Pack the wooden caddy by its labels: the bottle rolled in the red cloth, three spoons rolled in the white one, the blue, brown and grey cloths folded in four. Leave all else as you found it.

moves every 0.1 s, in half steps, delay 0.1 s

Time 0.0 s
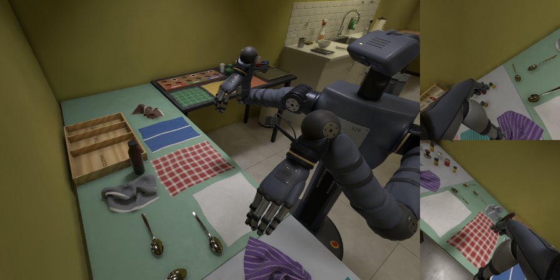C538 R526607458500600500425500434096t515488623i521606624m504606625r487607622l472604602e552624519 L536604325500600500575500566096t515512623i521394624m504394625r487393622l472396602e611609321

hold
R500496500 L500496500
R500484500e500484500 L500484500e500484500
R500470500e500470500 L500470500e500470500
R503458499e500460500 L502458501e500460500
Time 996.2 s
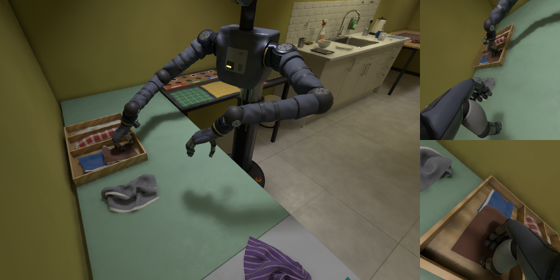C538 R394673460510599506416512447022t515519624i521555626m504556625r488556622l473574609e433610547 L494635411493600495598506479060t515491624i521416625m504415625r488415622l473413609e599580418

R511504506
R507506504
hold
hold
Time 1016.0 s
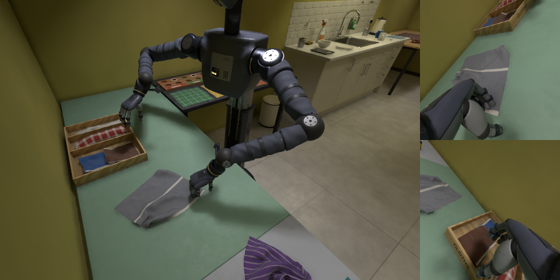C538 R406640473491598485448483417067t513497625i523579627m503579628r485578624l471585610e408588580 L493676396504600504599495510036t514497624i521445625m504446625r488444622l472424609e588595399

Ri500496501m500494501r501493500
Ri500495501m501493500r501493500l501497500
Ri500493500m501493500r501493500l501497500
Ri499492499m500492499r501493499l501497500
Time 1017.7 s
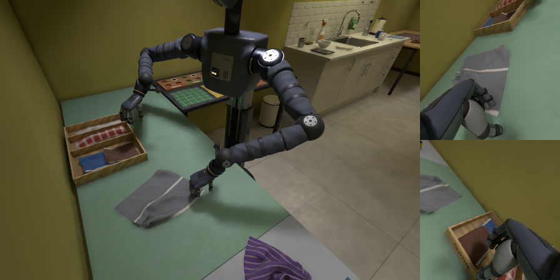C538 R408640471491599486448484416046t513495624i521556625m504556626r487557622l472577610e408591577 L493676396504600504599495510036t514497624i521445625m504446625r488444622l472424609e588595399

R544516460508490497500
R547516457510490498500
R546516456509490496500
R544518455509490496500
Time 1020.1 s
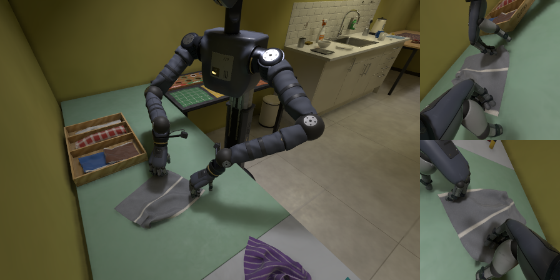C538 R453671416504597522484523404046t513495624i521556625m504556626r487557622l472577610e429618505 L493676396504600504599495510036t514497624i521445625m504446624r488444622l472424609e588595399

hold
hold
hold
R500502500
R500506500
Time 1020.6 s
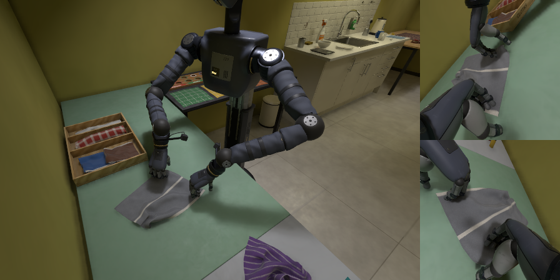C538 R453672416503597522484522404046t513495624i521556625m504556626r487557622l472577610e429618505 L493676396504600504599495510036t514497624i521445625m504446624r488444622l472424609e588595399

R500510500
R500512500
R498510499
R498508499
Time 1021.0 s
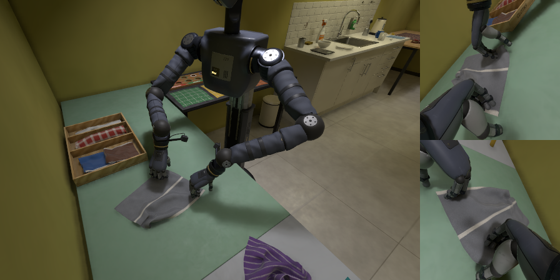C538 R453674416503597522484522404046t513495624i521556625m504556626r487557622l472577610e429619505 L493676396504600504599495510036t514497624i521445625m504446624r488444622l472424609e588595399

R501508498
hold
R500502500
hold
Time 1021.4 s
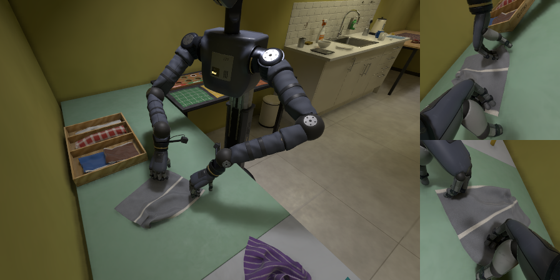C538 R453675416503597522484522404046t513495624i521556625m504556626r487557622l472577610e430619505 L493676396504600504599495510036t514497624i521445625m504446624r488444622l472424609e588595399

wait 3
R500502500
R500504500
R500504500
R500504500
hold
R500504500
hold
hold
R499504497
R499504493
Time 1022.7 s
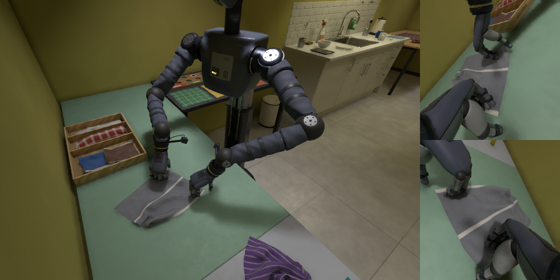C538 R453676416503598522484522404045t513495624i521554625m504555625r487557622l472577610e430619505 L493676396504600504599495510036t514497624i521445625m504446624r488444622l472424609e588595399

R499504484
R499502477
R498502474
R496502473
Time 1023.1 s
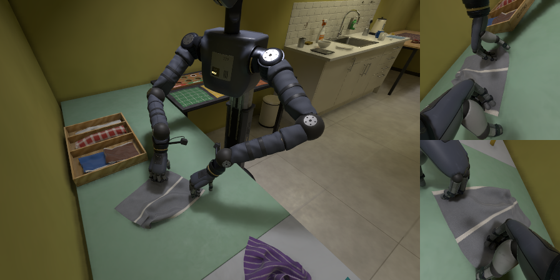C538 R452676412504597522484522404044t513495624i521553625m504555625r487557622l472577610e432618501 L493676396504600504599495510036t514497624i521445625m504446624r488444622l472424609e588595399

R499502472
R498502474
R498504474
R497504476
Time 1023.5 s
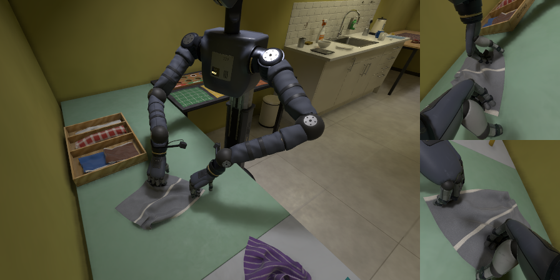C538 R452676407503597522484523404044t513495624i521553624m504555625r487557622l472577610e435616496 L493676396504600504599495510036t514497624i521445625m504446624r488444622l472424609e588595399

R499502481
R499502488
R499504493
hold
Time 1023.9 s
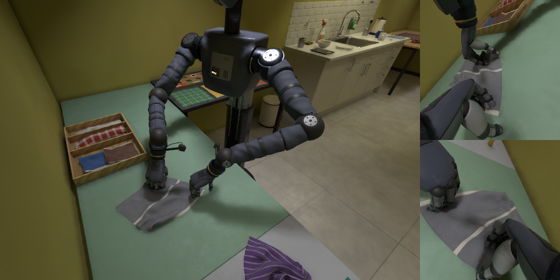C538 R452676403503597522484522404044t513495624i521553624m504554625r487557622l472577610e437615494 L493676396504600504599495510036t514497624i521445625m504446624r488444622l472424609e588595399

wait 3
Rt498492498
Rt498487496
Rt498485495
Rt498487494
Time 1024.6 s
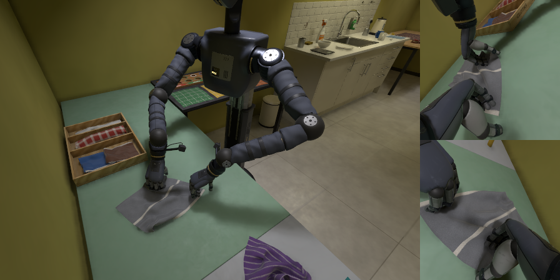C538 R452676403503597522484522404053t511486622i521553624m504554625r487557622l472577610e437615494 L493676396504600504599495510036t514497624i521445625m504446624r488444622l472424609e588595399

Rt499489494
Rt499493496
hold
Rt500499500
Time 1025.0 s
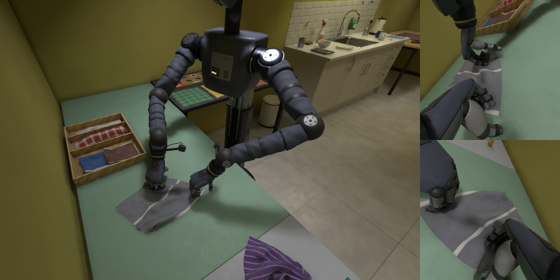C538 R452676403503597522484522404066t509473615i521553624m504554625r487557622l472577610e437615494 L493676396504600504599495510036t514497624i521445625m504446624r488444622l472424609e588595399

hold
hold
B496500500
B484500500
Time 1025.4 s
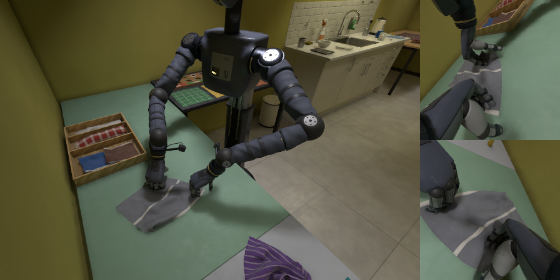C538 R452676403503598522484522404064t510474617i521553624m504554625r487557622l472577610e437615494 L493676396504600504599495510036t514497624i521446625m504446624r488444622l472424609e588595400

B469500500
B457500500
L511506510 B450500500
B449500500
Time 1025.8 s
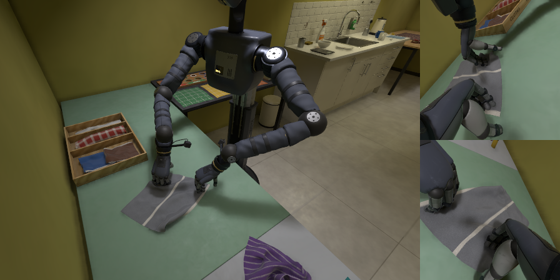C538 R461676414504597522484522404065t510474617i521553625m504555625r487557622l472577610e448615508 L502676407504600504599495510036t514497624i521446625m504446624r488444622l472424609e599595413

B456500500
B468500500
B484500500
hold
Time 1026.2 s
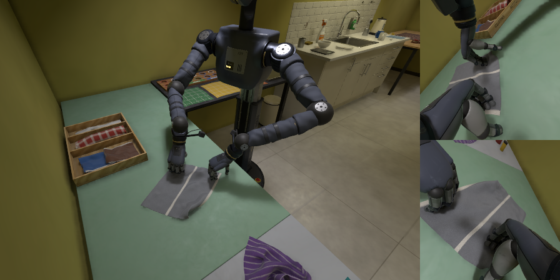C538 R472676429503598522484522404066t510474617i521555625m504556625r487557622l472577610e457616519 L514676422504600504599495510036t514497624i521445625m504446625r488444622l472424609e608595425

R497506494
hold
hold
R502500501 L502500501500500500500
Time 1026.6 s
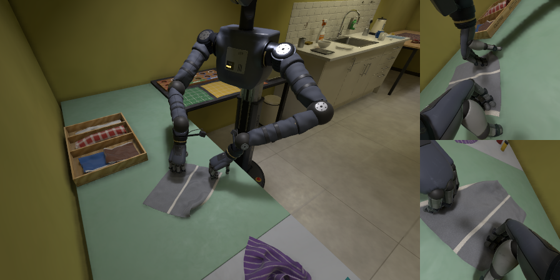C538 R472676428503597522484522404064t510474617i521553624m504554625r487557622l472577610e457615519 L513676421505600504599495510035t514497624i521447624m504447624r488444622l472424609e608595425

R503500504500502500500 L501502503
R503502511 L501504503500502500500
R509504523500504500500 L505504507
R512504533500508500500 L511506513500504500500
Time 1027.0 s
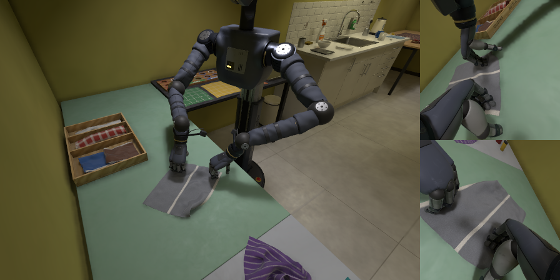C538 R472676429504598522483522404066t510474617i521554625m504556625r487557622l472577610e456617521 L513676422504600504599495510036t514497624i521446625m504446624r488444622l472424609e609595425

R515504537498508499500 L513506514
R515504537497508501500 L513506514501504498500
R515506535500508500500 L513506514501504498500
R518506534500508500500 L513506514499504497500
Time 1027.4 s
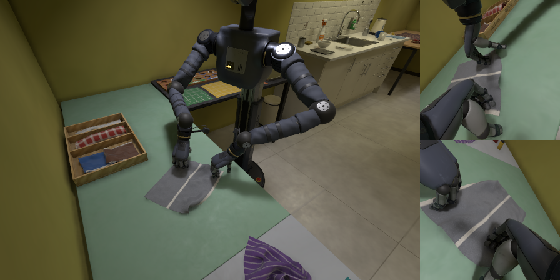C538 R476676438505598519476520405066t510474616i521554625m504555625r487557622l472577610e453621528 L516676425504600504600495506036t514497624i521446625m504446624r488444622l472424609e611595425

R517506536500508500500 L513506514501504498500
R519506537500508500500 L513506514501504498500
R517506536500508500500 L512508511500504500500
R520506535500508500500 L512508511500504500500
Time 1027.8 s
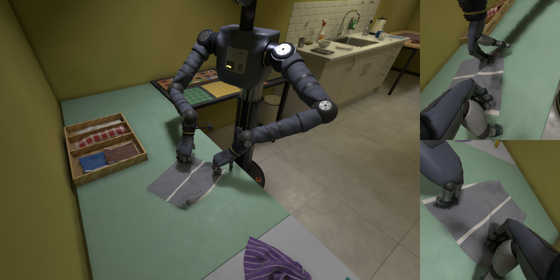C538 R480676445506598517470518406066t510474616i521554625m504555625r487557622l472577610e453624534 L518676427504600503600496503036t514497624i521446625m504446624r488444622l472424609e613594426

R520506535502508501500 L513506514501504498500
R521506533502508501500 L513508514501504498500
R521506533500508500500 L513508514501504498500
R523506534500508500500 L515508515501504498500
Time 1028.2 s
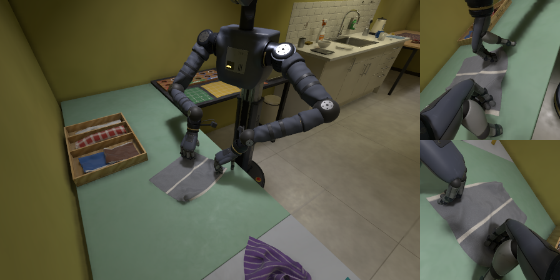C538 R484676451506598517465518408066t510474616i521554625m504555625r487557622l472577610e453627539 L520676430504600503600496501036t514497624i521446625m504446624r488444622l472424609e615594426

R523506534500508500500 L513508514501504498500
R524506533500508500500 L513508514501504498500
R525506531499508502500 L513508514501504498500
R525506531499508502500 L513508514501504498500
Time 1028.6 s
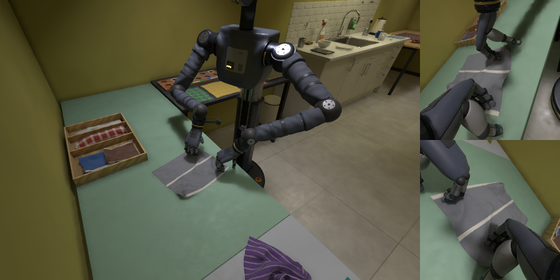C538 R489676458507599515459516410066t510474616i521554625m504555625r487557622l472577610e455631544 L522676433505600503600495498036t514497624i521446625m504446624r488444622l472424609e616593427

R525506531500508500500 L514506512501504498500
R526506532500508500500 L514506512501504498500
R526506532502508501500 L513506514500504500500
R527506530502508501500 L513506514500504500500
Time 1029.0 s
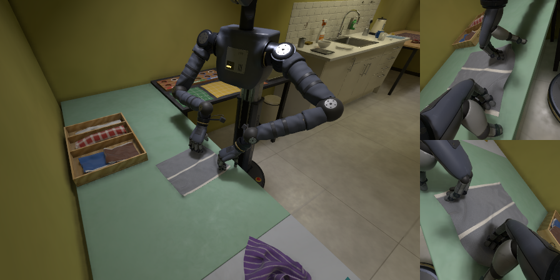C538 R495676466507599513453515413066t510474616i521554625m504555625r487557622l472577610e458634548 L525676436505600503600495495036t514497624i521446625m504446624r488444622l472424609e618593427

R527506530500508500500 L513506514501504498500
R527506530500508500500 L513506514501504498500
R528506528500508500500 L513506514501504498500
R529506526500508500500 L514506512
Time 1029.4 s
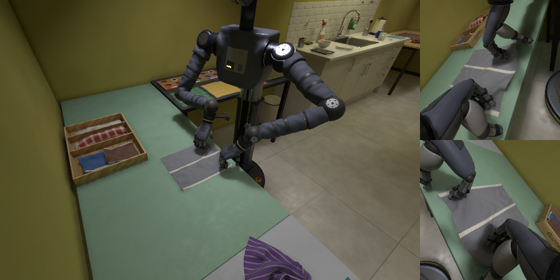C538 R500676471507599512448514415066t510474616i521554625m504555625r487557622l472577610e461636551 L527676438505600503600495492036t514497624i521446625m504446624r488444622l472424609e620592428

R529506526499508502500 L514506512501504498500
R531506527499508502500 L513506514500504500500
R529506526502508501500 L511506513500504500500
R526506523502508501500 L511506510501504498500
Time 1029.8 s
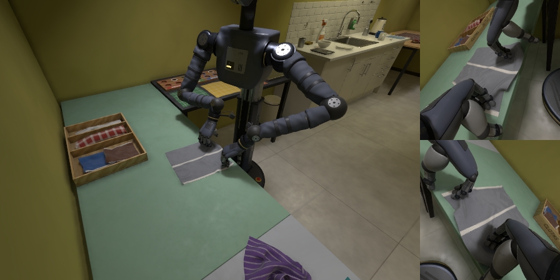C538 R506676476507599510443512419066t510474616i521554625m504555625r487557622l472577610e466639553 L529676441505600503599496489036t514497624i521446625m504446624r488444622l472424609e622592429

R520506517 L510506507
R514506512500504500500 L508506506
R510506507
hold
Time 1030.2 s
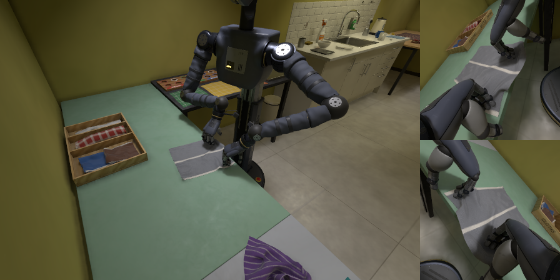C538 R510676479507599509440511421066t510474616i521554625m504555625r487557622l472577610e468641554 L530676442505600503599495488036t514497624i521446625m504446624r488444622l472424609e623592429

hold
hold
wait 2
R498506499 L504504502501502498500
R496506498503498499500 L505504503
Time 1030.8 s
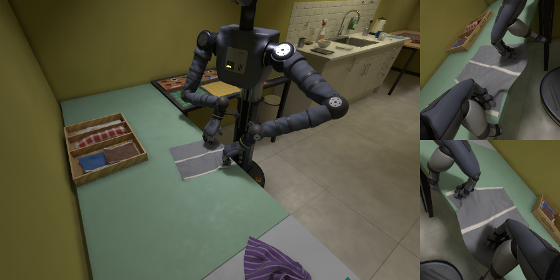C538 R510676479507599509440511421066t510473616i521554625m504555625r487557622l472577610e468641554 L531676442505600503599495487036t514497624i521446625m504446624r488444622l472424609e623592429

R493506496503496499500 L508504502500504500500
R488506494502494501500 L510504503500506500500
R486504493502494501500 L510504503499506497500
R486504493501494498500 L507504504499504497500
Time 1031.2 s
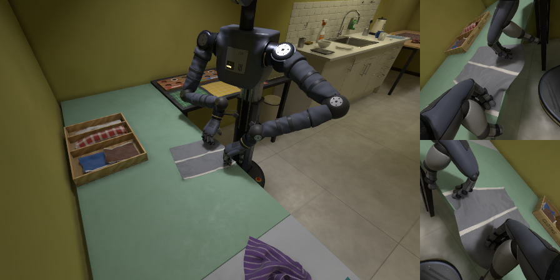C538 R509676479507599510442512419065t510473616i521553624m504554625r487557622l472577610e466640554 L532676443505600503599495484036t514497624i521445625m504446625r488444622l472424609e623591429

R486506493 L508504502500504500500
R488504494500496500500 L508504502500504500500
R491504495502496501500m500502501 L508504502501504498500
R493506496
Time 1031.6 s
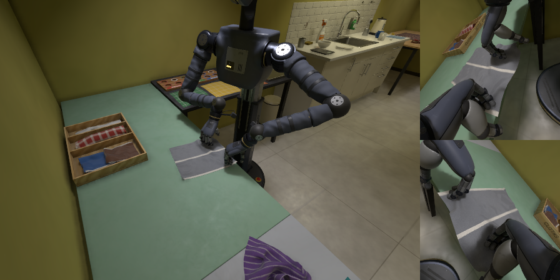C538 R506676477507599511446513417065t510473616i521552624m504554625r487557622l472577610e464639554 L533676444506600502598495481036t514497624i521445625m504446625r488444622l472424609e624590429

R495506497t500499499
hold
hold
R498500499 L503500499
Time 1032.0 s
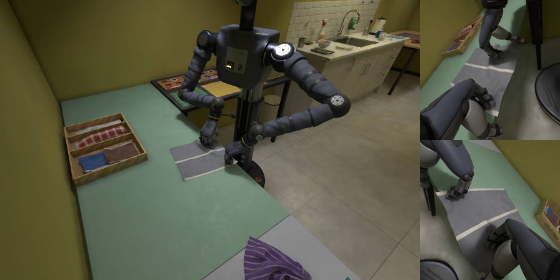C538 R506676477507599511446513417065t510473615i521552624m504554624r487557622l472577610e464639554 L534676444506600502598494481036t514497624i521445625m504446625r488444622l472424609e624590429

R499494502 L503494499
R502492501t500500501 L498492499500496500500
R504492502497502501500 L496490500500490500500
R504494505495504502500 L497494501500484500500
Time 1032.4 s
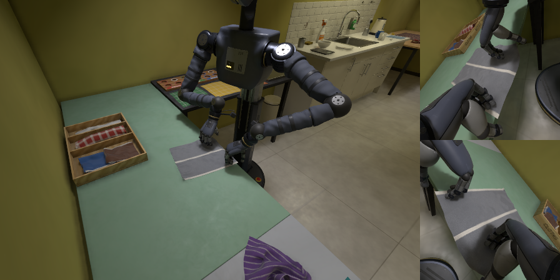C538 R506675477507599510445512417063t510477618i521555625m504556625r487557622l472577610e465639554 L534674444506600503599494484037t514497624i521445625m504445625r488444622l472424609e625590429

R505498507496504503500t499495497 L498498499497480501500
R505500507497504501500 L496500498497478501500
R505498507495506502500 L496500500499478502500
R504500509 L495500502500476500500
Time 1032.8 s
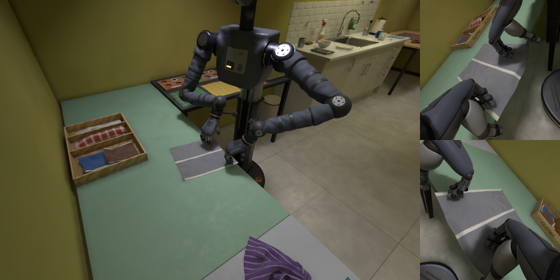C538 R507674479506600507442509419068t509473616i521555625m504556625r487557622l472577610e466640555 L533674443505600503600495500037t514497624i521445625m504445625r488444622l472424609e626592431

R504500509496504503500 L495500502500476500500
R504500509495504502500 L495500502497480501500
R504500509497504501500 L495500502497484501500
R503500508497504501500 L496500503500488500500
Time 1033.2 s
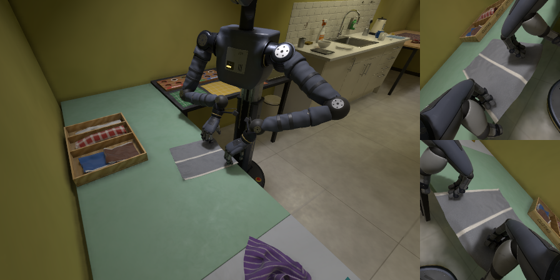C538 R508674481505600504439506421068t509472615i521555625m504556625r487557622l472577610e467641557 L532674444505600503598495517037t514497624i521445625m504445625r488444622l472424609e627595433

R503500504 L497500501500492500500
R501502503 L498502499500496500500
L500502500500498500500
hold
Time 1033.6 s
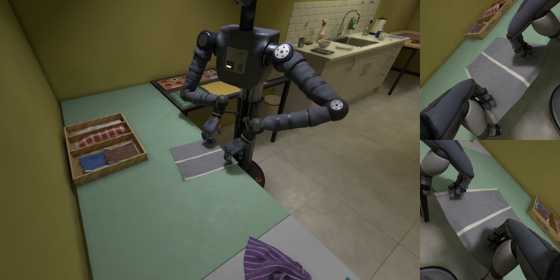C538 R508674481504600503439505421068t509472615i521555625m504556625r487557622l472577610e467641558 L531674444504600503598495520037t514497624i521445625m504445625r488444622l472424609e627596433

hold
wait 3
R501500503 L499500502
hold
hold
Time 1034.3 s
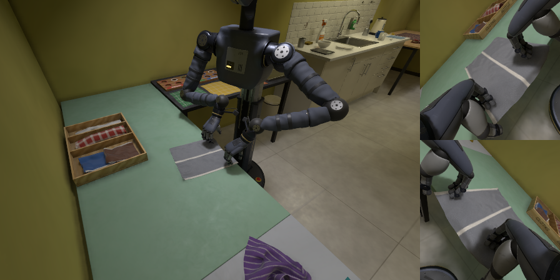C538 R508674481504600503439505421068t509472615i521555625m504556625r487557622l472577610e467641558 L531674444504600503598495520037t514497624i521445625m504445625r488444622l472424609e627596433

R500500500
hold
Rt500501501
Rt501511505
Rt502514506
Rt503514505
Rt502511503
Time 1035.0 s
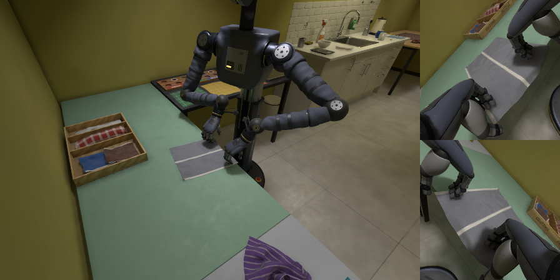C538 R508674481504600503439505421054t511487622i521555625m504556625r487557622l472577610e467641558 L531674444505600503598495520037t514497624i521445625m504445625r488444622l472424609e627596433

Rt502510502
Rt501508501
hold
hold
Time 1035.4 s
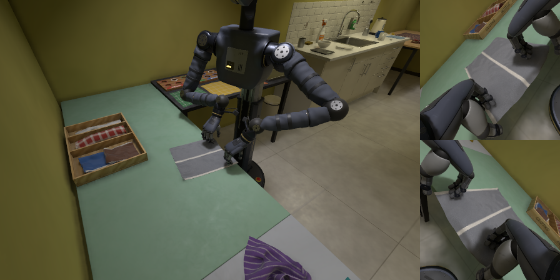C538 R508674481504600503439505421043t513497624i521555625m504556625r487557622l472577610e467641558 L531674444504600503598495520037t514497624i521445625m504445625r488444622l472424609e627596433

hold
R502500496 L503500499
R506500492500498500500 L504500497
R510498489500496500500 L503500495500502500500
R510500489500494500500 L503500495
